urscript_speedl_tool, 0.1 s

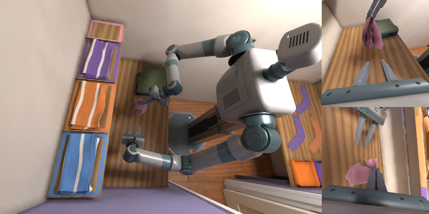R 35 934 367, -69 71 -15, -72 -64 27, 3. L 9 1044 235, 7 68 73, 100 0 -9, 43. Base. Camera 1202, 16 92 35, 98 -17 0

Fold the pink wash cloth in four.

speedl(in_tool([0.000, 0.000, 0.000, 0.00, 0.00, 0.00]), a=5) # right
rq_move(244) # right
speedl(in_tool([0.000, 0.000, 0.000, 0.00, 0.00, 0.00]), a=5) # left
rq_move(168) # left
set_base([0.000, 0.000, 0.00])
